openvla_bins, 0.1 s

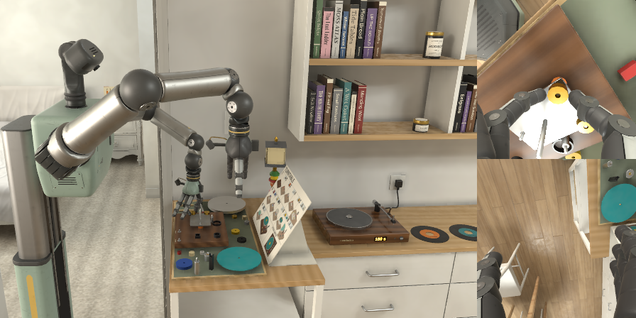R -2 70 1371, -2 95 32, -3 -32 95, 126, tips 0 -75 145, 23 74 147, 0 74 147, -23 74 147. L -205 231 2061, -5 96 28, 57 -20 80, 25, tips 0 23 145, 23 -95 136, 0 -20 146, -23 -95 135. Base. Camera 954, 2 -95 -32

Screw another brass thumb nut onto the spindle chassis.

128 128 128 128 128 128 255 128 128 128 128 128 128 128 128 128 128 128 128 128 127 128 129 90 116 51 128 128 128 128 125 125 128 129 129 128 125 125 128 128 128
